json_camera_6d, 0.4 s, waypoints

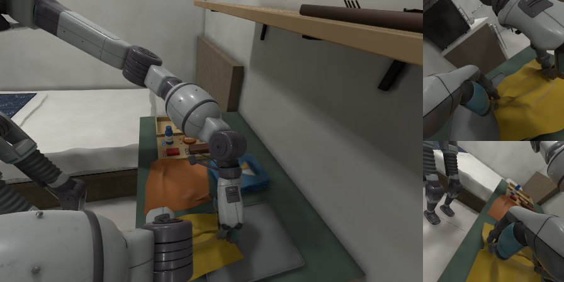R -135 281 522, -8 80 60, -23 -60 77, 0, tips 22 45 152, 33 63 154, 9 62 154. L 34 261 563, -8 81 58, -24 -58 78, 0, tips 22 -49 153, 34 -66 155, 8 -64 154. Base. Camera 590, 8 -80 -59
{"right": {"position": [-0.135, 0.281, 0.522], "rotation": [-0.969, 0.076, -0.235, -0.233, -0.597, 0.768], "gripper": 0.000, "thumb": [0.022, 0.045, 0.152], "index": [0.033, 0.063, 0.154], "middle": [0.009, 0.062, 0.154]}, "left": {"position": [0.034, 0.261, 0.563], "rotation": [-0.967, 0.076, -0.245, -0.242, -0.584, 0.775], "gripper": 0.000, "thumb": [0.022, -0.049, 0.153], "index": [0.034, -0.066, 0.155], "middle": [0.008, -0.064, 0.154]}, "base": [0.000, 0.000, 0.000]}

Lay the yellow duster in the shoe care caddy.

{"right": {"position": [-0.135, 0.258, 0.512], "rotation": [-0.969, 0.075, -0.236, -0.233, -0.598, 0.767], "gripper": 0.000, "thumb": [0.023, 0.061, 0.147], "index": [0.031, 0.055, 0.151], "middle": [0.008, 0.056, 0.151]}, "left": {"position": [0.034, 0.239, 0.554], "rotation": [-0.966, 0.073, -0.246, -0.242, -0.584, 0.775], "gripper": 0.000, "thumb": [0.023, -0.065, 0.147], "index": [0.032, -0.057, 0.151], "middle": [0.008, -0.058, 0.150]}, "base": [0.000, 0.000, 0.000]}
